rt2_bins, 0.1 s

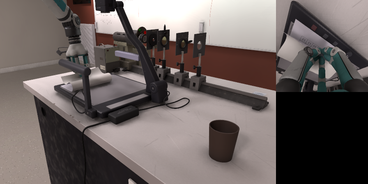R 640 -249 83, -12 -13 -98, 47 -88 6, 10, tips 0 -12 147, 11 -4 147, 8 10 147, -8 11 146, -12 -3 147. Camera -420 -603 379, 94 6 -35, 6 -100 -2

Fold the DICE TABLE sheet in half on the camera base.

0 129 129 127 135 122 128 243 128 128 128 128 128 128 128 128 128 128 128 128 128 128 128
